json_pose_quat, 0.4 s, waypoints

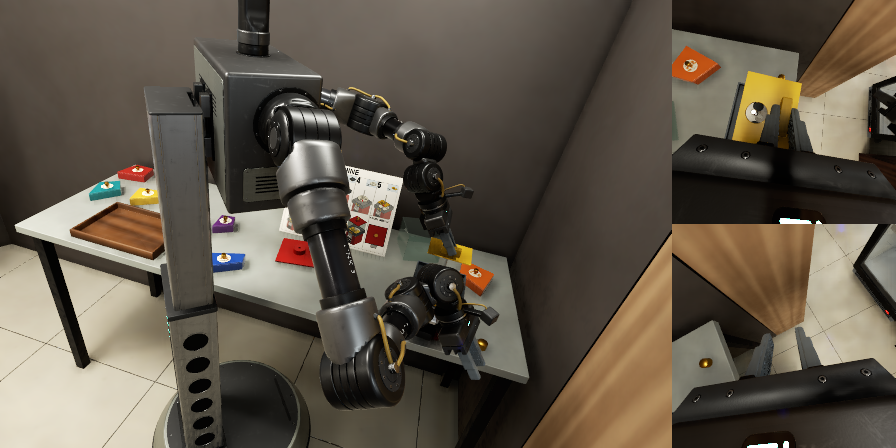R 403 -512 191, 34 -52 -78, -84 -55 0, 32. L 514 -250 298, 41 -40 -82, -71 -71 0, 13. Base. Camera -173 -840 841, 42 74 -52, 90 -42 13
{"right": {"position": [0.403, -0.512, 0.191], "rotation": [0.157, 0.830, -0.450, 0.289], "gripper": 0.032}, "left": {"position": [0.514, -0.250, 0.298], "rotation": [0.112, 0.882, -0.365, 0.277], "gripper": 0.013}, "base": [0.000, 0.000, 0.000]}

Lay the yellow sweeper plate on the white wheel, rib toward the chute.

{"right": {"position": [0.404, -0.511, 0.191]}, "left": {"position": [0.514, -0.249, 0.213], "gripper": 0.000}}
